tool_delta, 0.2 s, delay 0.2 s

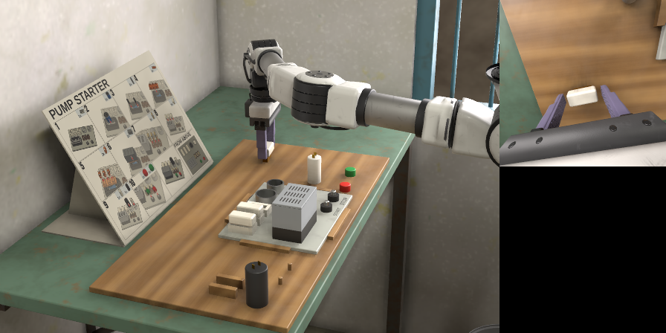R 19 748 1773, 1 100 0, -26 0 -97, 66. Camera 791, -1 41 91, 100 3 0

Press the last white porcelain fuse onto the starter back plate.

R500501497500500500474
